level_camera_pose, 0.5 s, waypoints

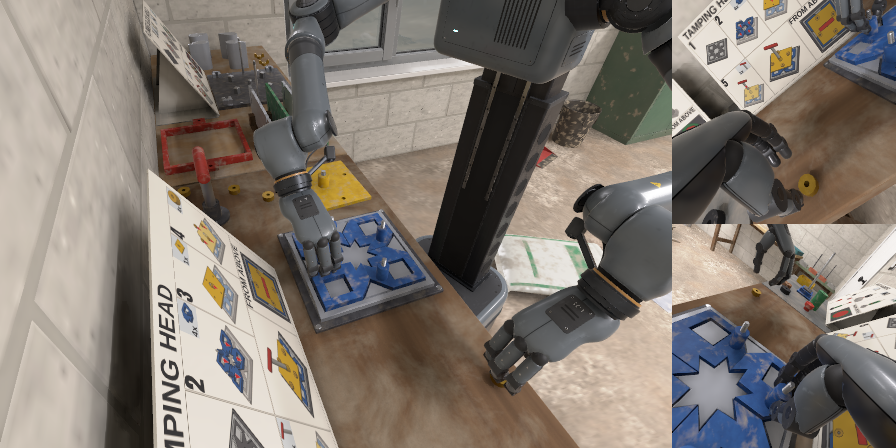R -9 493 454, 10 99 -6, 42 -10 -90, 11, tips 17 33 122, 25 64 125, 6 57 124, -13 56 121. L 260 474 261, 0 100 0, 93 0 37, 39, tips 16 -19 124, 26 -74 124, 6 -74 125, -15 -74 121. Camera 1324, 2 66 75, 100 -2 0
R498623364510599494542490410011t500500500i500500500m500500500r500500500 L565619315500600500593500537039t500500500i500500500m500500500r500500500

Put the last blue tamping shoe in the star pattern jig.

R498624364510599492542489410000t502517493i499484494m500495497 L565618315500600500593500537039
